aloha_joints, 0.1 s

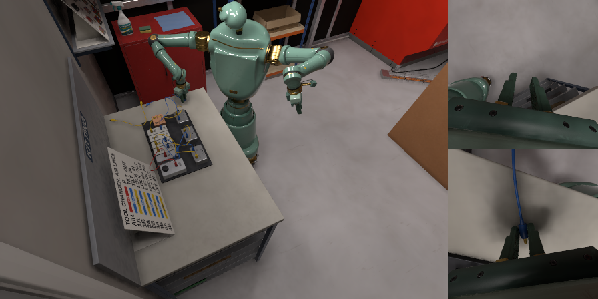R joints 98 79 -117 138 -136 85 -36, 309 -313 862, 1 0 -100, -96 28 -1, 17. L joints 148 58 -128 98 147 -137 -4, 455 448 1147, -5 39 -92, 99 11 0, 26. Torso joints 302. Base. Camera 1438 386 2020, -56 -20 -80, -33 94 0
[2.591, 1.017, -2.235, 1.705, 2.573, -2.387, -0.071, 0.24, 1.715, 1.378, -2.040, 2.415, -2.378, 1.491, -0.627, 0.15, 0.302, 0.000, 0.000, 0.000]

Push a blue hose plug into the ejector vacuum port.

[2.592, 1.017, -2.235, 1.705, 2.574, -2.387, -0.070, 0.24, 1.696, 1.489, -2.024, 2.411, -2.285, 1.337, -0.699, 0.25, 0.302, 0.000, 0.000, 0.000]
